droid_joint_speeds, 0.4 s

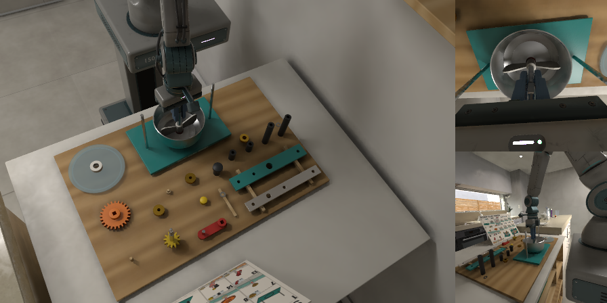R joints 10 22 -4 135 4 23 -21, 401 -82 118, 1 0 -100, 5 -100 0, 11. Torso joints 580. Base. Camera 927 -333 954, -38 33 -87, 50 86 11

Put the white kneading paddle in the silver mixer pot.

[0.00, 0.00, 0.00, 0.00, 0.00, 0.00, -0.01, 0.74, 0.000, 0.000, 0.000, 0.000]
